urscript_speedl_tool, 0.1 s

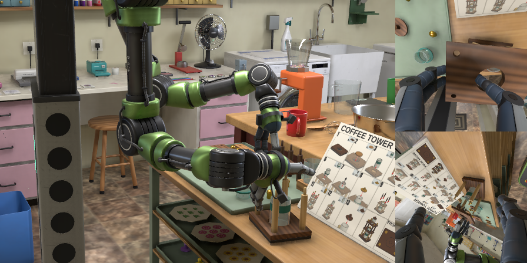R 214 500 1281, 39 62 68, -84 55 -3, 126, tips 0 -75 146, 12 74 147, -12 74 147. L 216 536 1619, -3 100 1, 30 2 -96, 47, tips 0 32 145, 12 -32 147, -12 -32 147. Base. Camera 725, 1 27 96, 100 -2 0

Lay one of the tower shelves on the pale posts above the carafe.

speedl(in_tool([0.000, 0.000, 0.000, 0.00, 0.00, 0.00]), a=5) # right
rq_move(0) # right
set_thumb([0.000, 0.000, 0.000]) # right
set_index([0.000, 0.000, 0.000]) # right
set_middle([0.000, 0.000, 0.000]) # right
speedl(in_tool([-0.001, 0.083, 0.025, 0.00, 0.00, 0.00]), a=5) # left
rq_move(190) # left
set_thumb([0.000, 0.000, 0.000]) # left
set_index([0.000, 0.000, 0.000]) # left
set_middle([0.000, 0.000, 0.000]) # left
set_base([0.000, 0.000, 0.00])
